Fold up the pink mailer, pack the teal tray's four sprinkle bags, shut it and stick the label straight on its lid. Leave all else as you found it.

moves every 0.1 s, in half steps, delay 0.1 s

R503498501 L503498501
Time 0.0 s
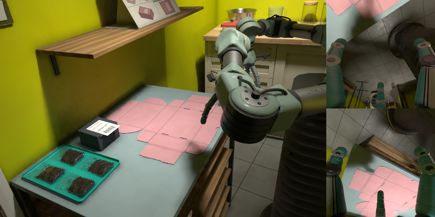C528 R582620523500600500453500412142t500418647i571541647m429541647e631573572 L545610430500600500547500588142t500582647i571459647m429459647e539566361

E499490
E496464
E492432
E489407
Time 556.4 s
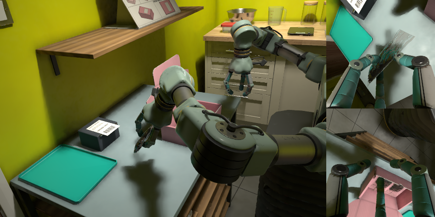C528 R570618495500600499451499413047t500468646i527516646m473516646e611580548 L478618427451583525570521568033t500530646i509495648m473482646e522573343

L588490566507518512500
L586494574508516511500
L580496580507516510500
L569496581507516510500
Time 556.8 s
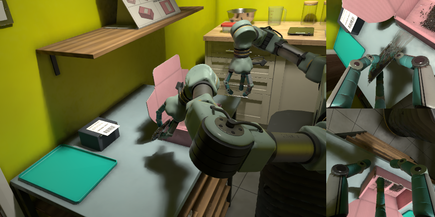C528 R570618495500600499451499413047t500468646i527516646m473516646e611580548 L494617438448578535576525560033t500530646i509495648m473482646e522572347

L558494587504512507500
L551496593503508505500
L546500600
L542506602
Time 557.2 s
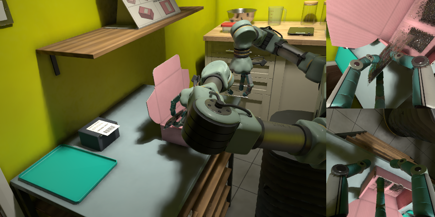C528 R570618495500600500451499413047t500468646i527516646m473516646e611580548 L504616454447574541579527554033t500530646i509495648m473482646e519569361

L536516599
L529524587
L522536565
L514538542
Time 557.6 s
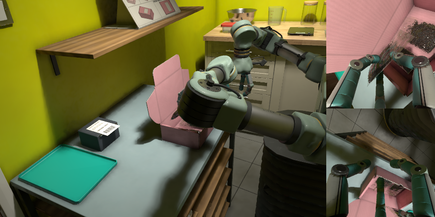C528 R570618495500600499451499413047t500468646i527516646m473516646e611580548 L511619472447574541580527554033t500530646i509495648m473482646e518567381

L509528520
hold
hold
hold
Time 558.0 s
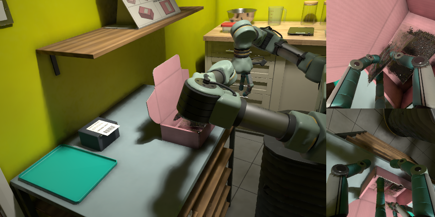C528 R570618495500600499451499413047t500468646i527516646m473516646e611580548 L513625478447574542580527554033t500530646i509495648m473482646e518570388

hold
hold
hold
L501498497
L500498496
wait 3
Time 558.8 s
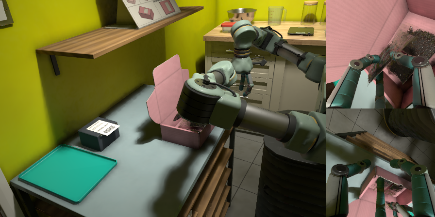C528 R570618495500600499451499413047t500468646i527516646m473516646e611580548 L513625477447574542580527554033t500530646i509495648m473482646e518570388

L500506500
L500514500
L498528501
L498536501
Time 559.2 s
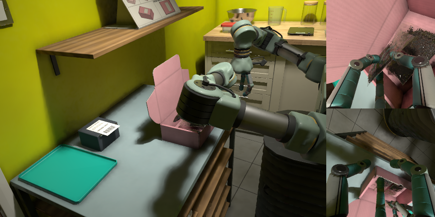C528 R570618495500600499451499413047t500468646i527516646m473516646e611580548 L512627477447574542580527554033t500530646i509495648m473482646e517571388

L496540500
L494540501
L495540503
L499540503
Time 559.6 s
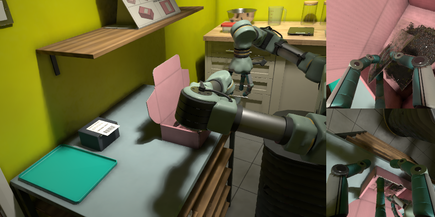C528 R570618495500600499451499413047t500468646i527516646m473516646e611580548 L511634478447574542580527554033t500530646i509495648m473482646e516576389

L501532502
L500524500
L499512498
hold
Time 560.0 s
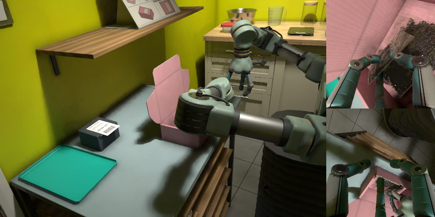C528 R570618495500600499451499413047t500468646i527516646m473516646e611580548 L511640478447574542580527554033t500530646i509495648m473482646e515580390

hold
hold
Lt500503501i505497500m499503501
Lt500504501m499506501
L502498499t500505501i505497500m499507501
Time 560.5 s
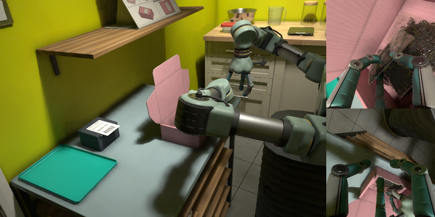C528 R570618495500600499451499413047t500468646i527516646m473516646e611580548 L511641478447574542580527554034t500531646i510494648m472482646e515581390

Lt500502500i505497499m500503500
Lt500499500i505497500m501498500
Lt500497500i506496500
Li507496501m501497500
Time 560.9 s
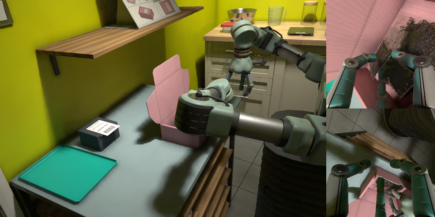C528 R570618495500600499451499413047t500468646i527516646m473516646e611580548 L511641478447574542580527554040t500534647i516491647m472487647e515581390

Li508496501
Li508495501
Lt500500499i508495500
Li508495500
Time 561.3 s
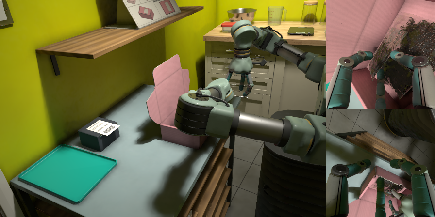C528 R570618495500600499451499413047t500468646i527516646m473516646e611580548 L511641478447574542580527554045t500532647i525486648m473484647e515581390

Li506496500
Li504498500
hold
L508498493
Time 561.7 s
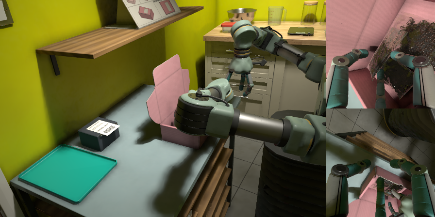C528 R570618495500600499451499413047t500468646i527516646m473516646e611580548 L511641478447574542580527554052t500532646i533481648m473484647e515581390

L515498490
L524492485499500498500
L527484483496500497500
L525476484495498496500
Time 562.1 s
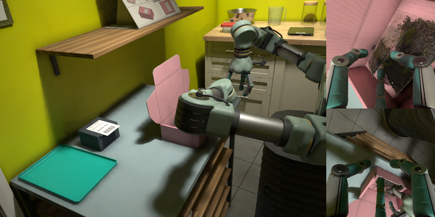C528 R570618495500600499451499413047t500468646i527516646m473516646e611580548 L514640476448574541580527554052t500532646i533481648m473484647e515579390

L519470485494498497500
L516466487494498494500
L512462489494498494500i501500499
L509460491494498494500
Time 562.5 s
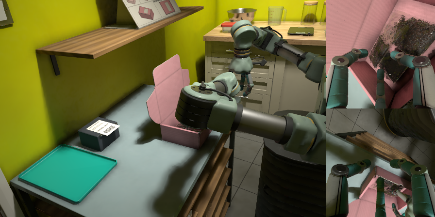C528 R570618495500600499451499413047t500468646i527516646m473516646e611580548 L517635474449577538580526554052t500532646i533481648m473484647e516575390

L507458492495498496500
L505458493495500496500
L505458493
L503460494
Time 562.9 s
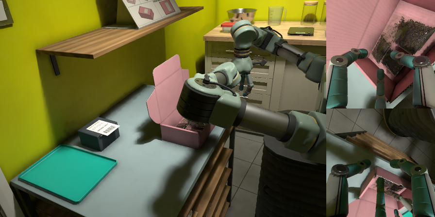C528 R570618495500600499451499413047t500468646i527516646m473516646e611580548 L518628473451580536581525553052t500532646i534481647m473484647e518569388

L503460494499500498500
L502464495
L500472496
L500484496
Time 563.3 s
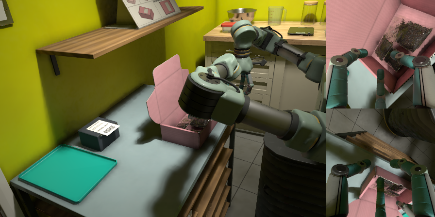C528 R570618495500600499451499413047t500468646i527516646m473516646e611580548 L518622472452580535581525553053t500532646i534481647m473484647e519566387

hold
L501496497
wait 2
R497492504501492502500t500491500i509505500m492505500 L498492492503496496500t500510500i502498499m491495499
R491486509503484505500t500490500m491505500 L493484483502494492500
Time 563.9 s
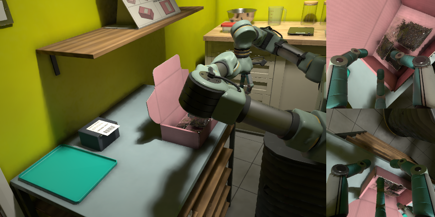C528 R570618495500600499451499413047t500468646i527516646m473516646e611580548 L518621472452580535581525553053t500532646i534481647m473484647e520565386

R482480517505472509500i508504500 L486474471504490486500
R474476523506464511500 L483470464505486484500m497498500
R470472525506458511500 L479466457507484483500
R471470527507458512500 L476466456507484483500
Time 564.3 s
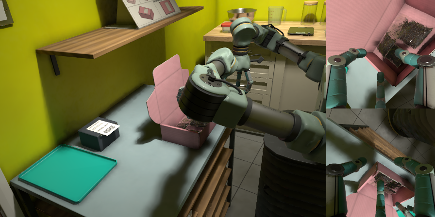C528 R567615498495600501465500406067t500459646i536520646m464521646e613577549 L516617468456583534579518558067t500542646i536479646m464479646e519565381

R472470529507458512500 L474466457506484481500
R472472529507458512500 L475468459507484480500
R472476531507456512500 L477468462507484480500
R471476530507456512500 L478470464506486481500
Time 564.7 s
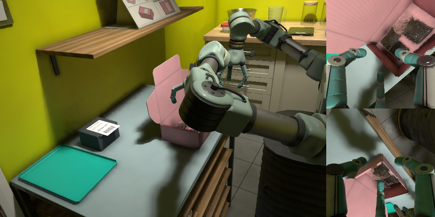C528 R561610504487599503494502400068t500458646i536521646m464521646e617572549 L511611459463587534574505568068t500542646i536479646m464479646e519566369

R471476530508456514500 L477470467506486481500
R471478530507458512500 L477472469506484481500
R471478527507458512500 L478474471507484483500
R470476525507458512500 L478474473507484483500
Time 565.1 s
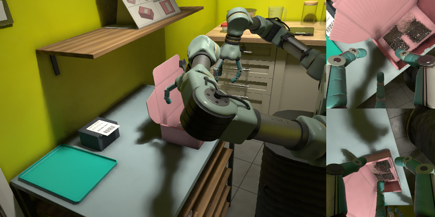C528 R556606509480598502518506402068t500458646i536521646m464521646e620571550 L507607454470589534568495573068t500542646i536479646m464479646e519566365

R472476524507458512500 L481478474507484483500
R473478526507458512500 L482480476506484481500
R473480526508456514500 L482480480506484481500
R475480525508456514500 L481478481507484480500
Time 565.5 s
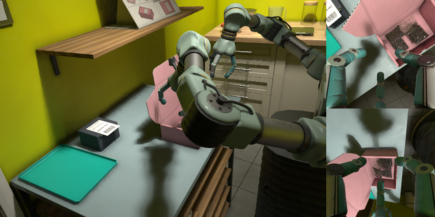C528 R550603514472596499543512410068t500458646i536521646m464521646e621570550 L503603450477591535559485579068t500542646i536479646m464479646e520567361

R477482524507456512500 L482478484507484480500
R477484524507458512500 L483482486506486481500
R475488525507458512500 L487484489506486481500
R474490523507458512500 L486486492507484483500
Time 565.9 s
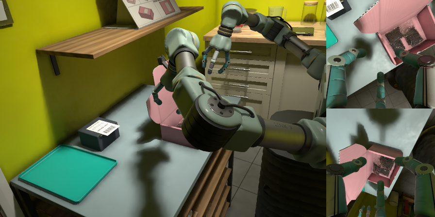C528 R545600519466594495564520426068t500458646i536521646m464521646e623571551 L500600447485592537548475584068t500542646i536479646m464479646e520568359

R474490523507458512500 L487488493507484483500
R473490522505458513500 L486488496507484483500
R476490522505456513500 L484490500506484481500
R476490522507456512500 L480490502506484481500
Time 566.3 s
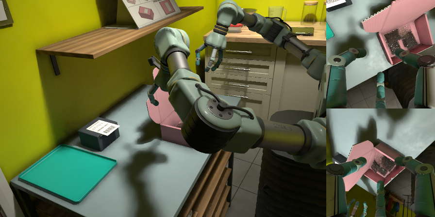C528 R540598523461591489580527446068t500458646i536521646m464521646e623572552 L497598446492592539537466587068t500542646i536479646m464479646e519569358

R476490522507456512500 L480492504506484481500
R475490521507458512500 L477490508508484482500
R475488521507458512500 L476490511508484482500
R477488520507458512500 L473490513507486483500
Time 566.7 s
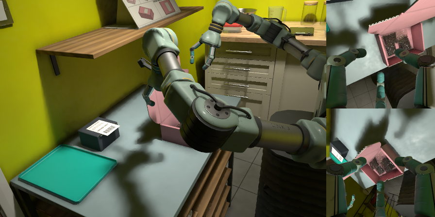C528 R535597527459589481589535471068t500458646i536521646m464521646e622574552 L493597447499591542523459588068t500542646i536479646m464479646e519570361

R478488519507456512500 L470492512507486483500
R478490519507456512500 L468492513506484481500
R479492516507458512500 L467492511506484481500
R479494516508458514500 L467492511506484481500
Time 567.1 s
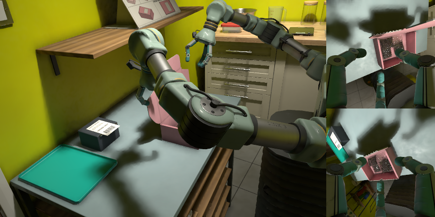C528 R530595531459587473591542497068t500458646i536521646m464521646e619573550 L488595449505589546510454588068t500542646i536479646m464479646e518570365

R479496516507458512500 L466494512508484482500
R479496516507458512500 L465496515507484483500
R482496512506464511500 L469496514506488485500
R485496510505472509500 L477496512503490489500
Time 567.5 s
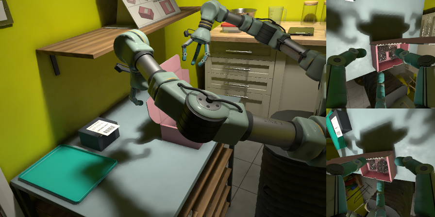C528 R526595534460585465584549523068t500458646i536521646m464521646e614573548 L481595452511586550495450586068t500542646i536479646m464479646e517571371

hold
L498498501
hold
hold
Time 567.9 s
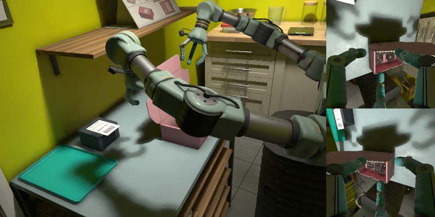C528 R524594535462584462579551534068t500458646i536521646m464521646e610572546 L478594454513585552489449585068t500542646i536479646m464479646e517571376

hold
R498506496 L505504504502500499500
R494516494 L507514508
R490526485500498500500 L509526513
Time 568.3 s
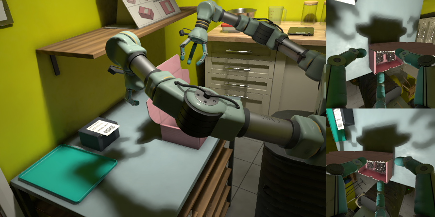C528 R524595535461584462579551534068t500458646i536521646m464521646e610572546 L478595454513584552489449585068t500542646i536479646m464479646e517571376

R487534480 L510534518
R485538476 L511538521
R488538477 L511538521501502502500
R492532481 L512532518
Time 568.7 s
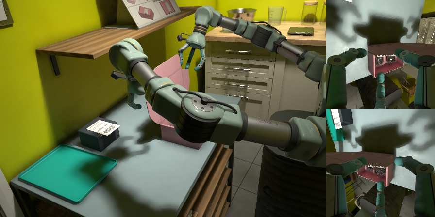C528 R521602532462584462579551534068t500458646i536521646m464521646e609577546 L479601458513584552489449585068t500542646i536479646m464479646e515576375

R495524487 L509524513
L508512507
R500504496 L505504502
hold
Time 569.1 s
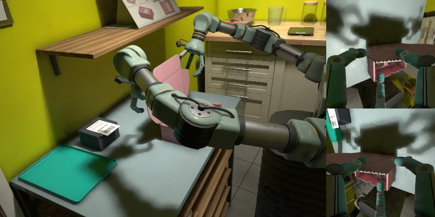C528 R519606530462584462579551534068t500458646i536521646m464521646e608579547 L480606460513584552490449585068t500542646i536479646m464479646e514578375

hold
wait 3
L504498500
hold
hold
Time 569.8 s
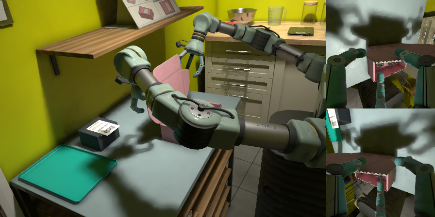C528 R519606530462584462579551534068t500458646i536521646m464521646e608580547 L481606460513584553490448585068t500542646i536479646m464479646e514579375

hold
R505498497t500504500i497498500m504498500 L505496497500498500500t500496500i497502500m503502500
R509498495500502500500i496498500 L508496498500496500500t500495500i496503500m504503500
Rt500504500m504498500 Lm504503500
Rt500504500i496498500m504498500 Lt500495500i496502500m504502500
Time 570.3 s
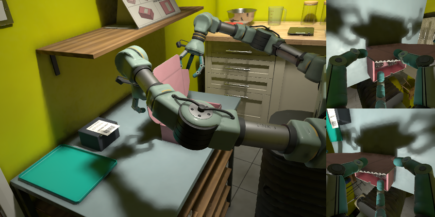C528 R520606529462584462579551534060t500462646i533519646m467519647e609580547 L481606460512584553488449585060t500538646i533481646m467481647e514579374

Rt500504500i496498500m504498500 Lt500495500i496502500m504502500
Rt500504500i496498500m504498500 Lt500495500m504502500
Rt500504500i496498500m504498500 Lt500495500i496502500m504502500
Rt500504500i496498500m504497500 Lt500495500i497502500m504502500
